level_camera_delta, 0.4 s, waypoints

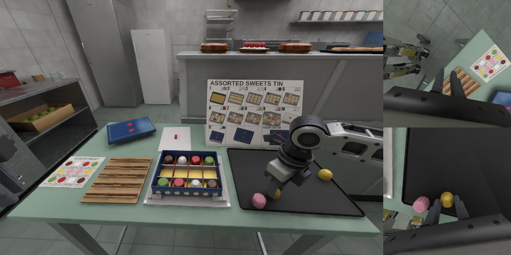R 253 376 244, 0 100 0, 89 0 46, 32. L -336 237 146, 0 100 0, -44 0 90, 16. Base. Camera 1269, 0 54 84, 100 0 0

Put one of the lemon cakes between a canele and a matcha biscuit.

R492457502500497500499 L500500500 B500500500
